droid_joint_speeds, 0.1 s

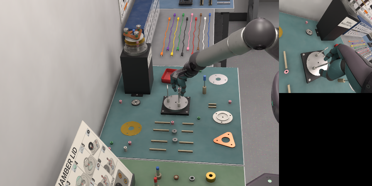R joints -48 50 -56 111 48 14 9, 552 -26 112, 0 0 -100, 76 -65 0, 18, tips 15 24 124, 15 70 126, 6 44 70, -10 41 64, -21 39 59. Torso joints 754. Base. Camera 308 1378 1180, 23 -77 -60, -97 -23 -8

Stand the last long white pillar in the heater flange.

[-0.19, -0.11, -0.30, 0.00, -0.14, 0.24, 0.07, 0.82, 0.000, 0.000, 0.000, 0.000, 0.000, 0.000, 0.000, 0.000, 0.000, 0.000, 0.000, 0.000, 0.000, 0.000, 0.000, 0.000, 0.000, 0.000, 0.00]
